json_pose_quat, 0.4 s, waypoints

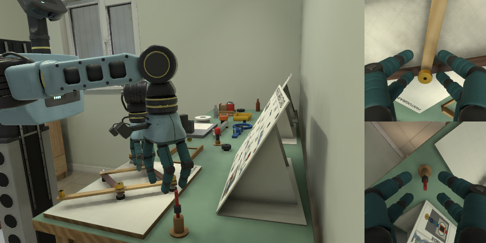R 600 -373 114, 0 0 -100, -70 71 0, 35, tips 19 -26 131, 19 26 131, -19 26 131, -19 -27 131. L 443 -106 43, 0 0 -100, -56 83 0, 33, tips 19 25 131, 19 -24 131, -19 -25 131, -19 25 131. Base. Camera 743 -838 326, -22 96 -20, 98 21 -5
{"right": {"position": [0.600, -0.373, 0.114], "rotation": [0.001, 0.380, -0.925, 0.001], "gripper": 0.035, "thumb": [0.019, -0.026, 0.131], "index": [0.019, 0.026, 0.131], "middle": [-0.019, 0.026, 0.131], "ring": [-0.019, -0.027, 0.131]}, "left": {"position": [0.443, -0.106, 0.043], "rotation": [0.002, -0.293, 0.956, -0.001], "gripper": 0.033, "thumb": [0.019, 0.025, 0.131], "index": [0.019, -0.024, 0.131], "middle": [-0.019, -0.025, 0.131], "ring": [-0.019, 0.025, 0.131]}, "base": [0.000, 0.000, 0.000]}

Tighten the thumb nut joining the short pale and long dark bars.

{"left": {"position": [0.442, -0.100, 0.045], "rotation": [0.001, -0.383, 0.924, 0.000], "gripper": 0.058, "thumb": [0.019, 0.037, 0.131], "index": [0.019, -0.037, 0.131], "middle": [-0.019, -0.037, 0.131], "ring": [-0.019, 0.037, 0.131]}}
